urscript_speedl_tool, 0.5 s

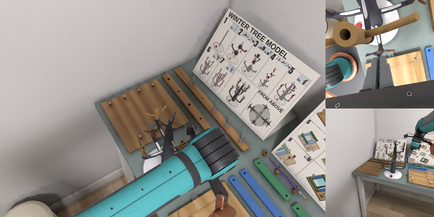R 71 733 313, -13 96 23, 88 0 48, 3. Base. Camera 925, 0 81 58, 100 0 0

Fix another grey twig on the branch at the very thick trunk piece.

speedl(in_tool([-0.006, -0.001, 0.019, 0.00, 0.00, 0.00]), a=5)
rq_move(255)
set_base([0.000, 0.000, 0.000])
